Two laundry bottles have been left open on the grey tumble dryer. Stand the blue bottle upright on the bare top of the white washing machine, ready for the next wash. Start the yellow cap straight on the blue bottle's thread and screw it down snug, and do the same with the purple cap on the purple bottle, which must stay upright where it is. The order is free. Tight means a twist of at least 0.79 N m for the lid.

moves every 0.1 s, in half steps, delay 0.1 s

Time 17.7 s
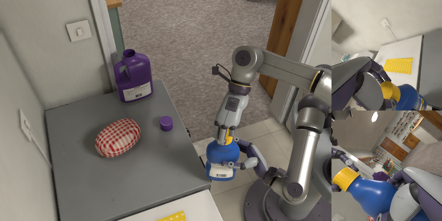C551 R538745402401497511511501599059t516510637i526585638m506586638r485584634 L534716401503600497544501590040t517479637i525424638m505422638r489473570

R500496500
hold
hold
R499494501501494501500 L500506500501506499500
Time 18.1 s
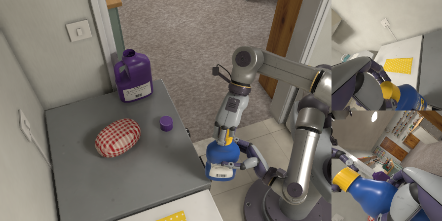C551 R538746402401497511511501599059t516510637i526585638m506586638r485584634 L534717401503600497544501590040t516479637i525424638m505422638r489473570

R500494503501486501500 L501506501501514499500
R500492506500478500500 L500504503500522500500
R500494506500472500500t508546488 L500504503500528500500
R500494508500468500500 L500506503500534500500
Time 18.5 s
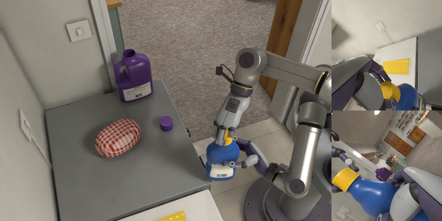C551 R538746403400497498498501600059t515510637i526585638m506586638r485584634 L534716401503600497555501584040t517479637i525424638m505422638r489473570

R499494510500464500500 L500506503500538500500
R498494511500462500500 L502504504500540500500
R496494510500462500500 L501506501500540500500
R498494509501464501500 L501506501500540500500
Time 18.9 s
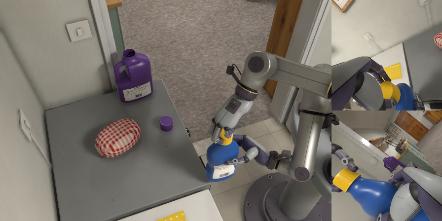C551 R538746403404497471471501596059t516510637i526585638m506586638r485584634 L534717402502600496576501566040t517479637i525424638m506422638r489473570

R495494509501462501500 L501504501500540500500
R495494509500462500500 L501504501500540500500
R493494507500464500500 L500506503500538500500
R493494507500462500500 L501506501500538500500
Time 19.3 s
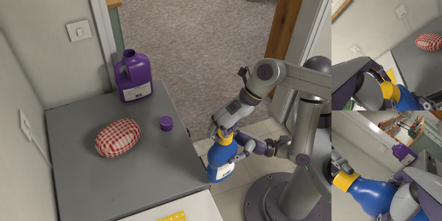C551 R537746404417497445445501583059t516510637i526585638m506586638r485584634 L534717402501600496591501541040t517479637i525424638m505422638r489473570

R493494507500462500500 L501506501500540500500
R492492506499462501500 L501504501499540501500
R492494503499462501500 L501504501500540500500
R493494505501462501500 L501506501500538500500
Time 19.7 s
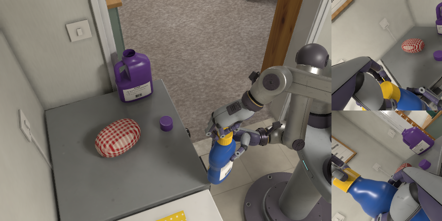C551 R536746404436497423423501564059t516510637i526585638m505586638r485584634 L534717403499600495599501513040t517479637i525424638m505422638r489473570

R493494505501462501500 L500506500500538500500
R493494505499462501500 L501506501500540500500
R492494503499462501500 L501504499500540500500i499520494m500525488
R490492502499462501500 L501504501500540500500
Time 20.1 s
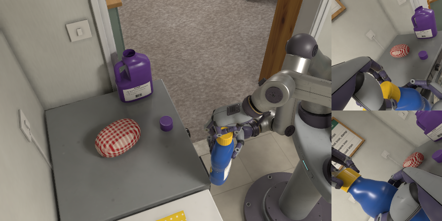C551 R536746404460497408408501540058t516511637i526585638m506586638r485584634 L535717403498600496599501484040t517480637i525424638m505422638r489473570

R490494502500462500500 L501506501500540500500
R490494502501462501500 L501506501500538500500
R490492502500462503500 L500504500500538500500
R490494499499462501500 L500504500500540500500
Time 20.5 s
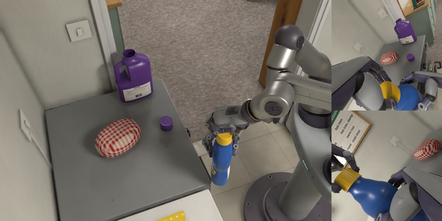C551 R535746404484497401401501515058t516511637i526585638m505586638r485584634 L535717403497600497592501460040t517480637i525424638m506422637r489473570

R490494499499462501500 L500506500500540500500
R490494499499462501500 L500506500500538500500
R490492499500462503500 L501504499500538500500
R489492498500462503500 L501504499500540500500
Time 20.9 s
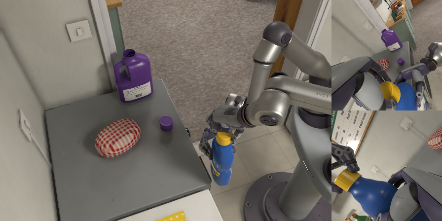C551 R534746404517496402401501483058t517511637i526586638m505586638r485584634 L535717403496600498575501433040t517480637i525425638m506422637r489473570

R490494496499464501500 L501506501500540500500
R491494498499470501500 L500506500500532500500
R494494497499476501500 L500506500500524500500
R494494497499482501500 L500506500500518500500
